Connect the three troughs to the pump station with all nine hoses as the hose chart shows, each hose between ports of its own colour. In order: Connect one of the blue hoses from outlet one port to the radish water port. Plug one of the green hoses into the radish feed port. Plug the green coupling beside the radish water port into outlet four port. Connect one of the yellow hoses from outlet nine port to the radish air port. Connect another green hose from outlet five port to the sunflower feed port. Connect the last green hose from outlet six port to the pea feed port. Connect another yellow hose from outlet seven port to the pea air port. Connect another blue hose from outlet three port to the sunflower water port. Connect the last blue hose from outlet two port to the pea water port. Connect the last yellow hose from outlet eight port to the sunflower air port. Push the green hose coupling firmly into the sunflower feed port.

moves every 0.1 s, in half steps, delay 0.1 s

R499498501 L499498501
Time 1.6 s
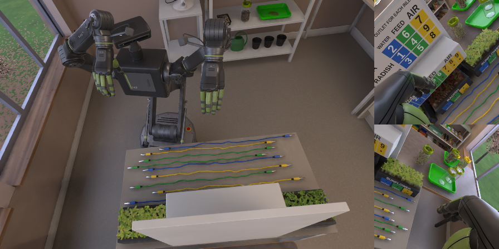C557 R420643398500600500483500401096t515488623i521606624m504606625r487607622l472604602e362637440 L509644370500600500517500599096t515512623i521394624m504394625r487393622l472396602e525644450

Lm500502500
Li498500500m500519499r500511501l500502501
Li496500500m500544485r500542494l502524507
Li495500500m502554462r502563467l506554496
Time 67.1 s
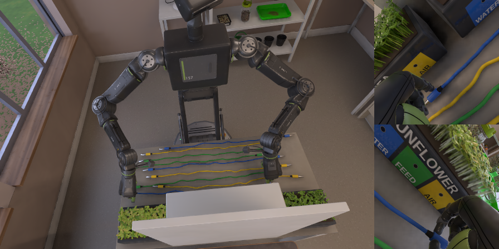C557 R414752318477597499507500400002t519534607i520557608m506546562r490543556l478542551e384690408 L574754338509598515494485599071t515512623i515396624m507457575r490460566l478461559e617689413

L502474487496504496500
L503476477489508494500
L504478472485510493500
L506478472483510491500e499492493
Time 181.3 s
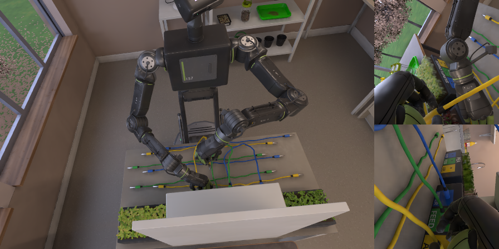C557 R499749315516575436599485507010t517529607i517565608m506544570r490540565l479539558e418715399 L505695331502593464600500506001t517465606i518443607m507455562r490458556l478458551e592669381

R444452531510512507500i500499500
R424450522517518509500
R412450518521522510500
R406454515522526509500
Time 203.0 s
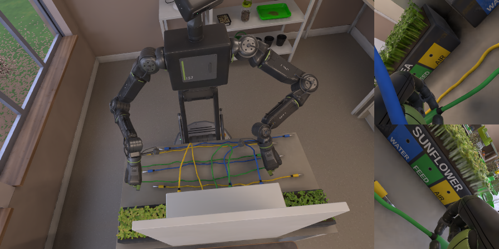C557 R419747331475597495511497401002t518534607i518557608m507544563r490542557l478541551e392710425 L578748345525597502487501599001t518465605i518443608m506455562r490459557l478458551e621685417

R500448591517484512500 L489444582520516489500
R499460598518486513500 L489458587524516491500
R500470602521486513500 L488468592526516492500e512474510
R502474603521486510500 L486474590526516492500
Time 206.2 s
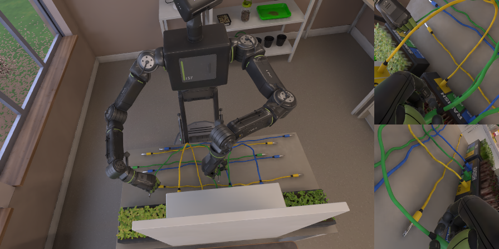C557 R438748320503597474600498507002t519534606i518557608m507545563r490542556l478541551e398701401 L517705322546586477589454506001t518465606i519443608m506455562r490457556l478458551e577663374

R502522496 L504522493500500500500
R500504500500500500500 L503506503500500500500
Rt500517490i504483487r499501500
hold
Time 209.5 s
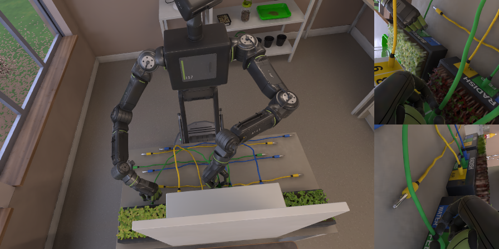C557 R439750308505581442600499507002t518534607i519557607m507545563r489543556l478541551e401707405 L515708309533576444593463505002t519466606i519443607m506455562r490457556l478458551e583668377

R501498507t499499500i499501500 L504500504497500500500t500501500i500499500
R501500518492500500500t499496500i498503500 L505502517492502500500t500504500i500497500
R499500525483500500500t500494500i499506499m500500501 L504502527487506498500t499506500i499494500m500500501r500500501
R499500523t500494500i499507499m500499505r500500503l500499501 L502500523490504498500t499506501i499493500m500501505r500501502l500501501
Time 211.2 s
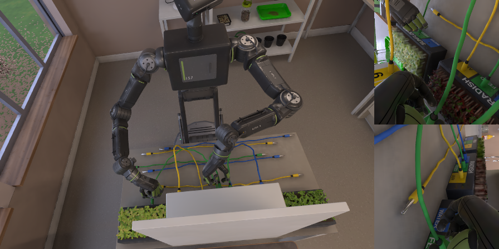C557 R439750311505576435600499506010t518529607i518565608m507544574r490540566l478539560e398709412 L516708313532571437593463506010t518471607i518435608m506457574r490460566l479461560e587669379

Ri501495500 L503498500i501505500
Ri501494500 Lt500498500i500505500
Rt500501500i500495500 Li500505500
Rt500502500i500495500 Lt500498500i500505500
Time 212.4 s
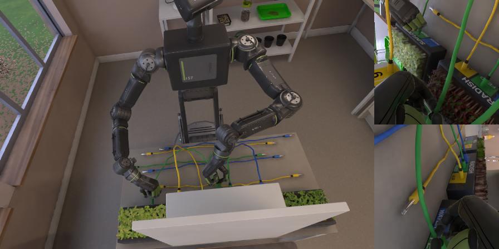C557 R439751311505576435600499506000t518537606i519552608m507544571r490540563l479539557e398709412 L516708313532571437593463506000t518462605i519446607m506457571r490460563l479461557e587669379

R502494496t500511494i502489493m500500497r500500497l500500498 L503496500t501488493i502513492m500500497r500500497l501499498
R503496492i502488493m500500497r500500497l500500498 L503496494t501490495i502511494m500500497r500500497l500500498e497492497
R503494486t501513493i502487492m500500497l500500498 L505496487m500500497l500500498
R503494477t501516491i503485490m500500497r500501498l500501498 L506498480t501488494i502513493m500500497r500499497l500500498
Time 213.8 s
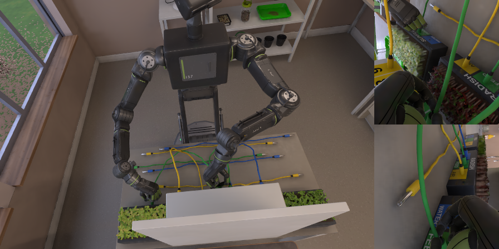C557 R440751308505576435600499507000t519537604i519552606m507545562r490543556l478541551e401709406 L516709309531571437593463504000t519463604i519447606m506455562r490457556l478458551e585668378

R503494503t500508497i501495496m500498504r500499504 L500496500t500492496i501505496m500501506r500501502
R503490511t499495502i499509501m499499509r500498508l501498504 L500492511t499505501i499491501r500502506l501502504
R502482517t498491503i498514501m499499510r500499505l501498507 L500484517t499509502i498487501m500501509r500502509l501502507
R502468526t498489503i498514501 L499468525t499510503i498487502
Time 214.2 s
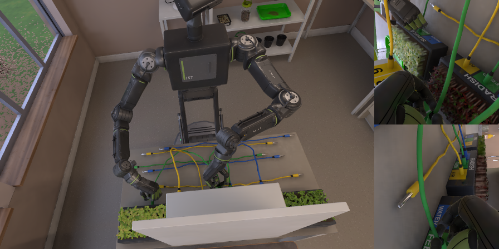C557 R440751308505575434600499506000t519536605i519555607m507543567r490541560l478541553e399709409 L516708309532571437593463505000t518464605i519444606m506456567r490458559l478459553e586668378

R500454535t499493501i499507501m500500502r500500502 L502454537t499506501i499494501m500500505l500501504
R499444537503504500500t500498499i500501500m500501501l500500502 L512446544503496506500t500501500i500499500l500500502
R496442531508510500500t500501499r500500502 L527448546505488514500i500501500
R498444524513514499500m500500501r500500502 L543456545508482523500
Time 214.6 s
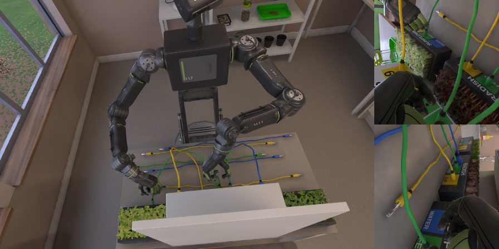C557 R439742314504576435600499505014t517527607i517567608m506543573r490541564l478539559e394707413 L516700316531572438593465506013t517473607i517433608m506457574r490460566l478461559e589665379

R499448520516516499500t500501500 L550464544509480527500
R498454521516518499500 L554470542509478527500
R494460522516520499500 L555476544509478527500
R487464524514524498500 L555482544509476524500e561504550
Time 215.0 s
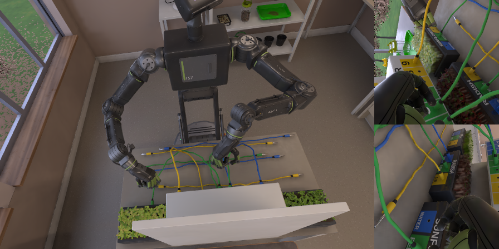C557 R438732319497582443600498493012t517528607i517567608m506543574r490541566l478539559e389701414 L526692326525580446597482518012t518472606i517434608m506457574r490460566l478461560e602665387

R482468525513526496500 L557492543509472521500e557498551
R478476529514526495500 L558500541511470520500e550506552
R474482530514528495500 L560508540511470517500e545510554
R471486530514530495500 L560512537509468516500e545502556
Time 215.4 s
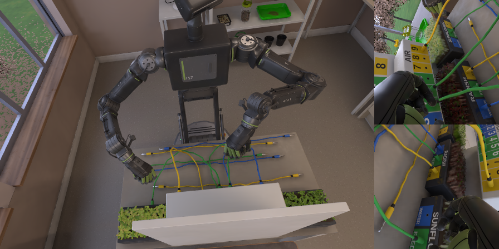C557 R434726325490588454597497474012t517528607i517567608m506543574r490541566l478539560e384697417 L538691335520588457593497537012t518472606i517434608m506457574r490460566l478461560e614666398

R468490533513532493500 L560516537510468513500e540504556
R464490534511534495500 L560520537510468510500e538504558
R461494534511534495500e474470536 L558524535510466510500
R461498534512534492500 L559528533510466510500
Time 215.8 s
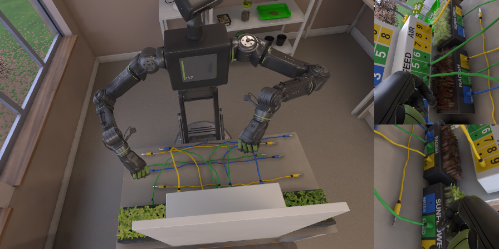C557 R427724332485593466588497452012t517528607i517567608m506543574r490541566l478539560e379693424 L551694343520593468582503558012t518472606i517434608m506457574r490460566l478461560e624667411

R461498534509534492500 L559530533508466509500
R465502533510532493500 L554536531510464507500
R467502532509532495500 L550536530510464507500
R468506530509534495500 L546540528507466507500
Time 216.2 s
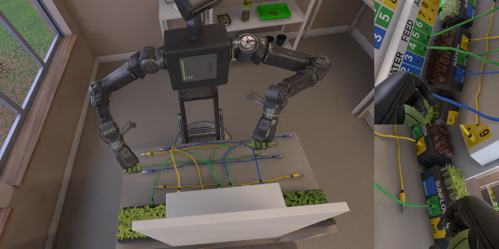C557 R418724340483596477573497431012t517528607i517567608m506543574r490541566l478539560e374686432 L563702351520596480563503577012t518472606i517434608m506457574r490460566l478461560e630666424

R471508528509536495500 L540544528506466506500
R475512526506534494500 L535550525506464503500
R480516522504534496500 L528554523504464504500
R485520519503534497500 L518562519503464503500
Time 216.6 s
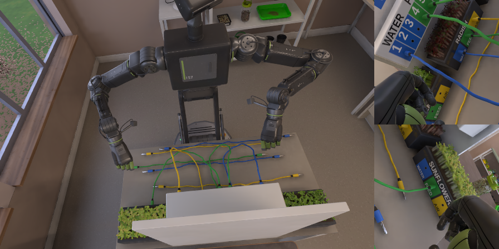C557 R412726346483598487552498415012t517528607i517567608m506543574r490541566l478539560e373686439 L572712357519598490541501591012t518472606i517434608m506457574r490460566l478461560e632666432

R494524517501534499500 L509568516501464501500
R498532516500532500500 L502574514500464500500
R501538516500530500500 L498578516500466500500
R501540518500526500500 L497576517500472500500
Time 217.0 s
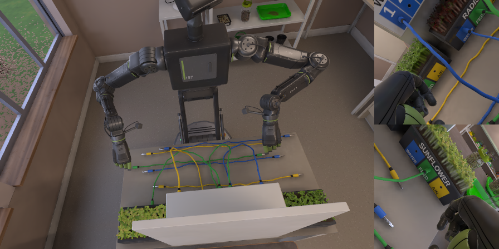C557 R410732350483598493529498404012t517528607i518567608m506543574r490541566l478539560e376693444 L574727361519598497514501599012t518472606i517434608m506457574r490460566l478461560e631672432

R501542518500520500500 L498568518500478500500
R499538520499512501500 L499556520500484500500
R501532518499506501500 L499542520
R501520513 L498526513499498499500
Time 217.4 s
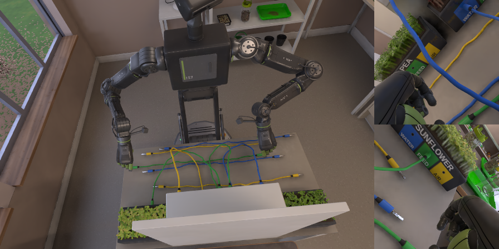C557 R410741353482598495514498401012t517528607i518567608m506543574r490541566l478539560e381700448 L574742364518598501497500600012t518472606i517434608m506457574r490460566l478461560e628681431

R500508506
hold
hold
L501498501
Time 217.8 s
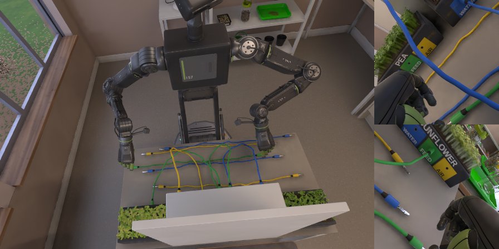C557 R410744355482598495513498401012t517528607i518567608m506543574r490541566l478539560e382701450 L574745366519598500496501600012t518472606i517434608m506457574r490460566l478461560e628682431

hold
hold
R499500501 L500498500
R497500500
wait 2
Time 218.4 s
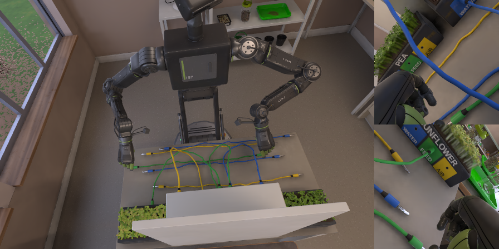C557 R409744355482598495513498401012t517528607i517567608m506543574r490541566l478539560e382701450 L574745366519598500496501600012t518472606i517434608m506457574r490460566l478461560e628682431

R501500501500502500500 L500502500
R506516503497504500500 L497518500493498501500e497506497
R508534503493506498500 L493534501486496500500
R508546503492508500500 L492542500483496500500
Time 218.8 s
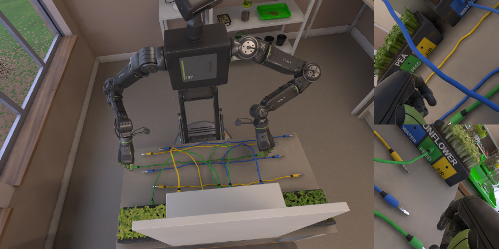C557 R410746355482598495512497401012t517528607i518567608m506543574r490541566l478539560e383703450 L573747366519598499495502600012t518472606i517434608m506457574r490460566l478461560e627683431

R508548503492508500500 L493546501486498500500
R504542502 L496542501
R501534501 L499534501497500500500
R500524500 L500524500
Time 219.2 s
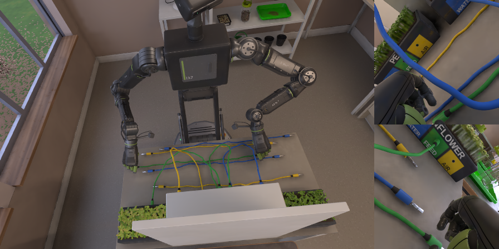C557 R411756355482598491507492401012t517528607i518567608m506543574r490541566l478539560e389709454 L572757365519598490493511599012t518472606i517434608m506457574r490460566l478461560e625689432

R500516500 L500516503
R501508501 L500508503
L500504503
hold
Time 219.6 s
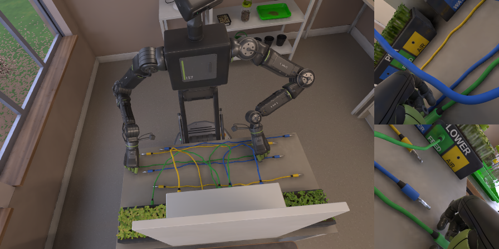C557 R411759355482598490507491401012t517528606i518567608m506543574r490541566l478539560e391711455 L572760365519598489493513599012t518472606i517433607m506457574r490460566l478461560e624691432

Rt501499501 Li500501501
Rt501504500i500495500 Lt500496500i501505501
R500498500 L499500501
R500494500i500495500 L500498503t500496500i500499500
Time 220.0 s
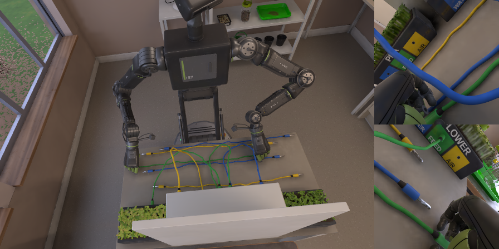C557 R411760355482598491507492401009t517530606i518564608m506543574r490541566l478539560e391711455 L572760365519598489493513599009t518470606i518435608m506457574r490460566l478461560e624691432

Ri501495500 Li500499500
Rt500501500i500495500
Rt500502501i501495500 Lt500498500
Rt500503501i500499500 Lt500498500
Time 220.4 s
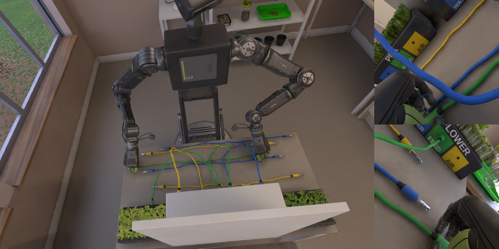C557 R411759355482598491507492401003t517533606i518559608m506543574r490541566l478539560e391711455 L572760365519598489493512599007t518467606i518434608m506457574r490460566l478461560e624690432

Rt501502499i501496498
R501498501t501509494i502490494m500500497r500500497l501500498 L500498500
R501488501t502515490i503484489 L499488501t500499500
R501476501501500501500t502517490i503484489m500500497r500500497l501500497 L499476501503500497500t500499500
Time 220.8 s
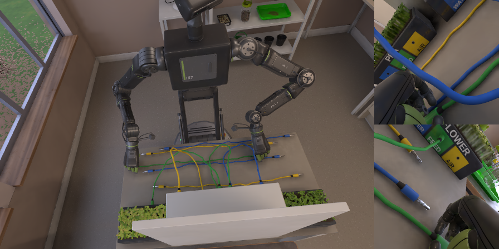C557 R411759355482598491507492401001t518534606i519557608m506543572r490541564l479539558e391711455 L572759365519598490493512599005t518465607i518434608m506457574r490460566l478461560e624690432

R501464501504500507500t502518490i503483489m500500497r500500497 L497466500509498495500t500501500
R503460500507500510500t502517491m500500497l501500498 L496464498513498493500t500499498i500505498m500500499r500500499l501500499
R503474500504500507500m500500497r500500497l501500498 L497476500510500493500t500499500i501505500m499500500r500500501l501500500
Rm500500497l500500498 Li501505500
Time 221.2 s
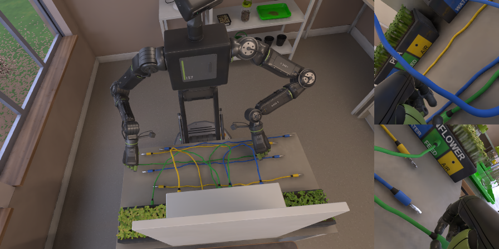C557 R412752355478597494507495400001t518535606i519557608m506543569r490541561l479539556e389709452 L571753365523597496493506600003t518465606i518437607m506457574r490460565l479461559e624689429

Rm500500497r500501497l500500498 Lt500499501i501504501m500500501r500500501
Li500505500
Rm500501497r500501498l500501498 Lt500499500i500505500
Lt500498500i500505500
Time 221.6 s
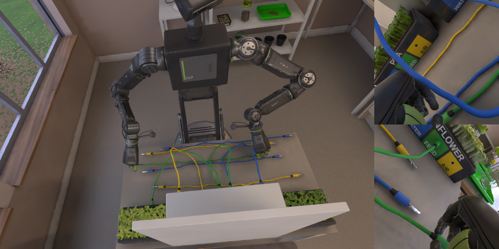C557 R412751355477597494507495400001t518535606i518557608m506543565r490541558l479540553e389709451 L571753366524597497493505600000t518463607i519442608m506457575r490460566l479461560e624689429

Lt500498500i501505500
Rm500501499r500501499l500501499 Lt500498500i501505500
L500496500t500506500i499492500
L504482502501500504500t500511501i498486499
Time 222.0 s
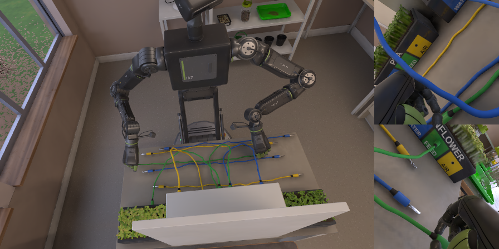C557 R412752355477597494507495400001t518535606i518557608m506545563r490542557l478541552e389709451 L571753365524597497493505600000t518462607i519448609m506457575r490460566l479461560e624689429

L508468503504500507500i498488499
L510464502505500509500t500505500
L508468500506500506500t500501499
L506480500504500504500
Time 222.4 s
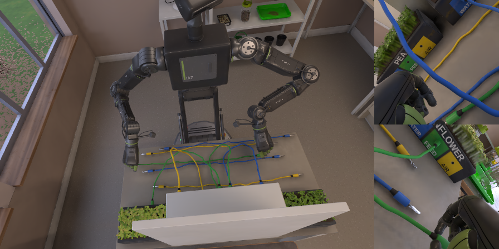C557 R412752355477597494507495400001t518535606i518557608m506545563r490542557l478541551e389709451 L573747366519598500493502600011t518472607i517434608m506457575r490460566l479461560e626685430

hold
hold
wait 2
L499508501494510500500
L499518501492520500500
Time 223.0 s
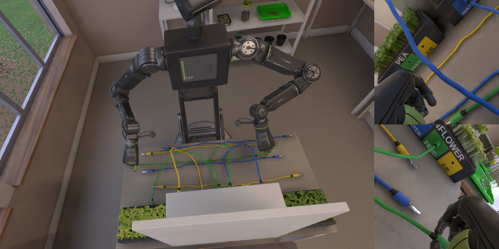C557 R412752355477597494507495400001t518535606i518557608m506545563r490542557l478541551e389709452 L573745366518598501493500600011t518472607i517434608m506457575r490460566l479461560e627683430

L499526501489524500500
L497532500487526501500
L497534500490524501500e505494514
L500536500490520501500e501496507
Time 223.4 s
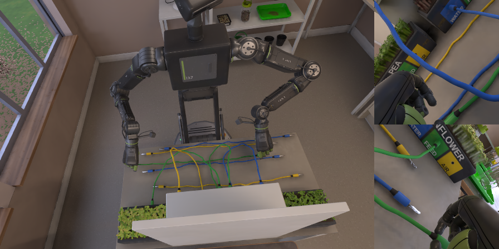C557 R412752355477597494507495400001t518535606i518557608m506545563r490542557l478541551e389709451 L573751365517598490510508599011t518472607i517434608m506457575r490460566l479461560e629682435

L499534499493512501500e498506504
L499532501
L499522501
L501514501
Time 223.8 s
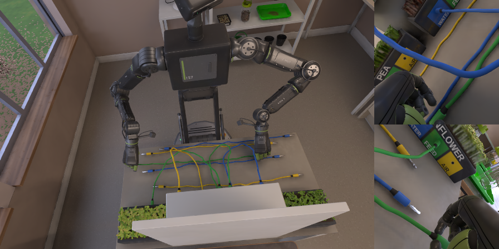C557 R412752355477597494507495400001t518535606i518557608m506545563r490542557l478541551e389709452 L572759365515598485520512597011t518472607i517434608m506457575r490460566l479461560e628683436

hold
L500504503
Li500500501
hold
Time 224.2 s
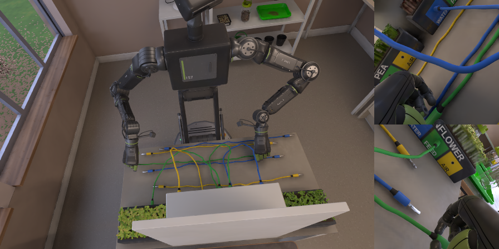C557 R412751355477597494507495400001t518535606i518557608m506545563r490542557l478541551e389709452 L572760365515598484519513597011t518472606i517434607m506457575r490460566l479461560e628684436

Lt500495500i501504501
L500502503
L500500503i500504501
Li500499500
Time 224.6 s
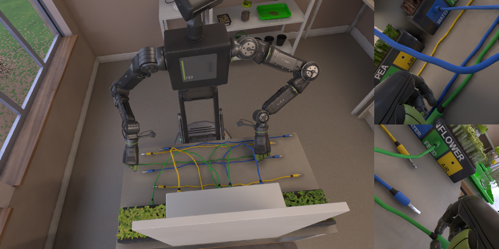C557 R412752355477597494507495400001t518535606i518557608m506545563r490542557l478541551e389709452 L572760364515597484519513597007t518468606i518435608m506457575r490460566l479461560e628684436

hold
Lt500499500
L500500503t500498500
hold
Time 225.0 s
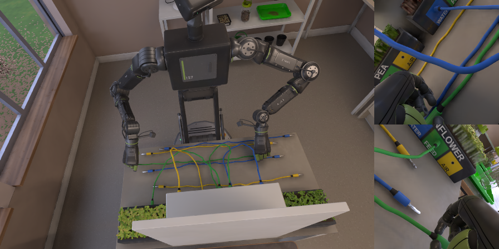C557 R412752355477597494507495400001t518535606i518557608m506545563r490542557l478541551e389709452 L572760365515598484519513597006t518466606i518434607m506457575r490460566l479461560e628684436

Lt500498500
L499492501501498499500
L499482501503496497500
L497472500504490496500t500502499i500502499m500500499r500500499
